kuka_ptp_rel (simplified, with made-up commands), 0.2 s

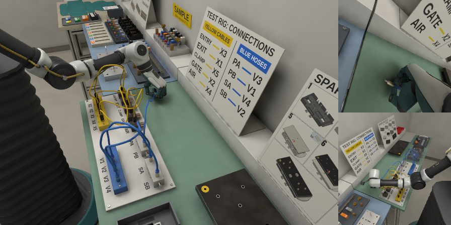R joints 31 3 59 -24 -82 53, 530 -330 856, -25 6 -97, 54 -82 -19, 0, tips 18 35 105, 19 56 107, 6 43 73, -10 40 64, -21 40 58. Torso joints 446. Base. Camera -41 -965 1480, 56 53 -64, 69 -72 0

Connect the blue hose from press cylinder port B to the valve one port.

SET_thumb({thumb_x 1.1, thumb_y 5.4, thumb_z -4.2})
SET_index({index_x 1.0, index_y -4.5, index_z -3.6})
SET_middle({middle_x 0.1, middle_y 0.1, middle_z -1.7})
SET_ring({ring_x 0.0, ring_y 0.0, ring_z -1.2})
SET_little({little_x 0.2, little_y 0.0, little_z -1.2})
